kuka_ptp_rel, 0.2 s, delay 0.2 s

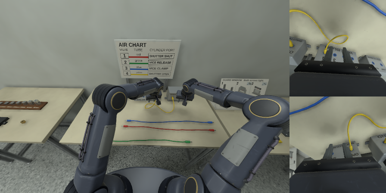R joints 23 37 35 85 -57 56 43, 598 -275 114, 34 -8 -94, 24 97 0, 32. L joints -33 55 -3 67 -34 58 60, 600 -38 115, 34 8 -94, -23 97 0, 32. Torso joints 506. Base. Camera 56 1 665, 73 2 -68, 3 -100 0

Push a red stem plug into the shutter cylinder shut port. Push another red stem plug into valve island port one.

R: PTP_REL {A1 1.21, A2 -3.62, A3 -2.20, A4 3.57, A5 0.43, A6 -0.80, A7 6.80}
L: PTP_REL {A1 -1.59, A2 -3.09, A3 -2.63, A4 5.14, A5 0.57, A6 0.21, A7 7.71}
